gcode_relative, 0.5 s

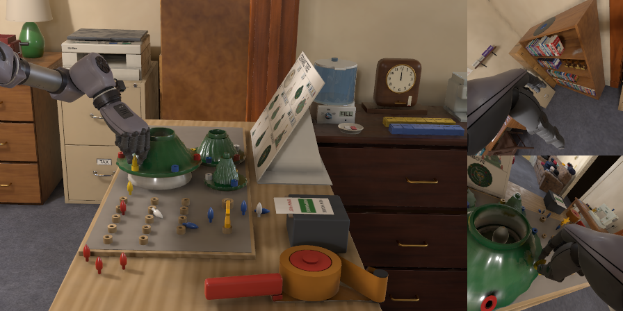R 170 -421 951, 2 0 -100, -3 -100 0, 0, tips 15 35 124, 21 56 125, 5 45 63, -12 43 55, -28 40 51. L 488 386 1467, 0 0 -100, -100 0 0, 96, tips 15 12 123, 26 -105 124, 5 -106 125, -16 -106 122, -40 -102 103. Base. Camera -838 -1246 1439, 82 46 -34, 50 -87 3

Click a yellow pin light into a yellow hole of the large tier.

T1 G91 G1 X0.0 Y0.0 Z0.0 A0.0 B0.0 C0.0 S8.1
T1 M100 (thumb) -2.9 -18.0 3.3
T1 M100 (index) 1.7 17.6 4.3
T1 M100 (middle) 0.0 0.0 1.2
T1 M100 (ring) -0.1 -0.1 1.2
T1 M100 (little) -0.1 -0.5 1.0
